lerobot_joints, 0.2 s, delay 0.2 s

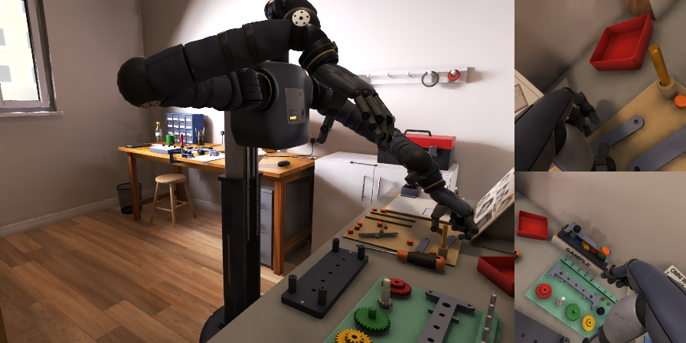R joints 106 89 -86 124 -100 77 -144, 448 -376 314, 0 0 -100, 100 0 0, 96, tips 15 -12 123, 21 106 124, 4 106 125, -13 107 122, -28 104 102. L joints 58 18 -80 84 26 -67 65, 603 8 21, 3 0 -100, -99 13 -3, 15, tips 18 -26 107, 17 -68 108, 6 -43 74, -10 -40 66, -21 -39 59. Torso joints 727. Base. Camera 646 -942 388, -57 79 -22, 81 59 0
{"right_j1.pos": 106.1, "right_j2.pos": 88.8, "right_j3.pos": -85.6, "right_j4.pos": 124.1, "right_j5.pos": -99.7, "right_j6.pos": 76.7, "right_j7.pos": -143.5, "right_grip.pos": 100, "right_thumb_x.pos": 15.0, "right_thumb_y.pos": -12.0, "right_thumb_z.pos": 123.1, "right_index_x.pos": 21.1, "right_index_y.pos": 105.7, "right_index_z.pos": 124.2, "right_middle_x.pos": 4.0, "right_middle_y.pos": 106.2, "right_middle_z.pos": 125.3, "right_ring_x.pos": -12.5, "right_ring_y.pos": 106.7, "right_ring_z.pos": 121.6, "right_little_x.pos": -28.1, "right_little_y.pos": 104.4, "right_little_z.pos": 102.2, "left_j1.pos": 58.5, "left_j2.pos": 17.8, "left_j3.pos": -80.0, "left_j4.pos": 83.5, "left_j5.pos": 25.8, "left_j6.pos": -66.7, "left_j7.pos": 64.8, "left_grip.pos": 15, "left_thumb_x.pos": 17.5, "left_thumb_y.pos": -25.9, "left_thumb_z.pos": 106.9, "left_index_x.pos": 17.2, "left_index_y.pos": -67.8, "left_index_z.pos": 107.7, "left_middle_x.pos": 6.1, "left_middle_y.pos": -43.3, "left_middle_z.pos": 73.9, "left_ring_x.pos": -9.7, "left_ring_y.pos": -40.3, "left_ring_z.pos": 65.8, "left_little_x.pos": -21.3, "left_little_y.pos": -38.7, "left_little_z.pos": 59.3, "t1.pos": 727.0, "forward.pos": 0.0, "left.pos": 0.0, "turn_left.pos": 0.0}

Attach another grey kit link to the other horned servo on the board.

{"right_j1.pos": 106.1, "right_j2.pos": 88.8, "right_j3.pos": -85.6, "right_j4.pos": 124.1, "right_j5.pos": -99.7, "right_j6.pos": 76.7, "right_j7.pos": -143.5, "right_grip.pos": 100, "right_thumb_x.pos": 14.9, "right_thumb_y.pos": -11.9, "right_thumb_z.pos": 123.1, "right_index_x.pos": 21.1, "right_index_y.pos": 105.6, "right_index_z.pos": 124.2, "right_middle_x.pos": 3.9, "right_middle_y.pos": 106.2, "right_middle_z.pos": 125.3, "right_ring_x.pos": -12.6, "right_ring_y.pos": 106.7, "right_ring_z.pos": 121.6, "right_little_x.pos": -28.2, "right_little_y.pos": 104.3, "right_little_z.pos": 102.2, "left_j1.pos": 57.5, "left_j2.pos": 17.9, "left_j3.pos": -80.3, "left_j4.pos": 83.1, "left_j5.pos": 24.7, "left_j6.pos": -65.8, "left_j7.pos": 65.2, "left_grip.pos": 16, "left_thumb_x.pos": 17.5, "left_thumb_y.pos": -25.9, "left_thumb_z.pos": 106.9, "left_index_x.pos": 17.1, "left_index_y.pos": -67.6, "left_index_z.pos": 107.6, "left_middle_x.pos": 5.8, "left_middle_y.pos": -43.5, "left_middle_z.pos": 73.7, "left_ring_x.pos": -9.7, "left_ring_y.pos": -40.3, "left_ring_z.pos": 65.9, "left_little_x.pos": -20.9, "left_little_y.pos": -38.8, "left_little_z.pos": 58.5, "t1.pos": 727.0, "forward.pos": 0.0, "left.pos": 0.0, "turn_left.pos": 0.0}
